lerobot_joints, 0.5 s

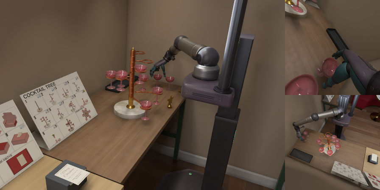R joints 50 90 -34 27 74 78 -109, 512 -489 103, 0 1 -100, 84 54 0, 95, tips 15 -8 124, 23 102 125, 6 102 126, -10 40 66, -22 39 59. Torso joints 782. Base. Camera -151 1326 775, 37 -84 -41, -90 -42 6
{"j1.pos": 49.7, "j2.pos": 89.7, "j3.pos": -33.8, "j4.pos": 26.5, "j5.pos": 74.4, "j6.pos": 77.6, "j7.pos": -108.9, "grip.pos": 99, "thumb_x.pos": 15.2, "thumb_y.pos": -8.2, "thumb_z.pos": 124.3, "index_x.pos": 23.3, "index_y.pos": 101.5, "index_z.pos": 125.4, "middle_x.pos": 6.1, "middle_y.pos": 102.0, "middle_z.pos": 125.6, "ring_x.pos": -10.1, "ring_y.pos": 40.5, "ring_z.pos": 65.9, "little_x.pos": -21.5, "little_y.pos": 39.2, "little_z.pos": 59.4, "t1.pos": 781.9, "forward.pos": 0.0, "left.pos": 0.0, "turn_left.pos": 0.0}

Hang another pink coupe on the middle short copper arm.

{"j1.pos": 49.8, "j2.pos": 90.1, "j3.pos": -33.7, "j4.pos": 26.1, "j5.pos": 74.3, "j6.pos": 77.5, "j7.pos": -108.9, "grip.pos": 97, "thumb_x.pos": 15.2, "thumb_y.pos": -5.6, "thumb_z.pos": 124.3, "index_x.pos": 23.3, "index_y.pos": 99.0, "index_z.pos": 125.5, "middle_x.pos": 6.0, "middle_y.pos": 99.9, "middle_z.pos": 125.6, "ring_x.pos": -10.2, "ring_y.pos": 40.4, "ring_z.pos": 65.2, "little_x.pos": -21.4, "little_y.pos": 39.2, "little_z.pos": 59.5, "t1.pos": 781.9, "forward.pos": 0.0, "left.pos": 0.1, "turn_left.pos": 0.0}
